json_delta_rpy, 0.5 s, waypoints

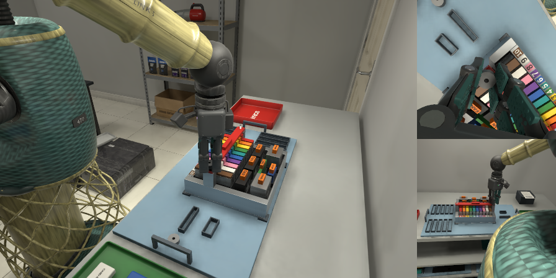R 658 -121 1013, -2 -1 -100, -34 94 0, 20. Base. Camera 784 -605 1372, -22 83 -51, 97 25 -1

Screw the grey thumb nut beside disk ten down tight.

{"arm": {"position": {"x": 0.1, "y": 0.4, "z": -0.1}, "rotation": {"roll": -0.3, "pitch": -0.1, "yaw": -42.0}, "grip": 0.00}, "base": {"forward": 0.0, "left": 0.1, "turn_left": 0.0}}
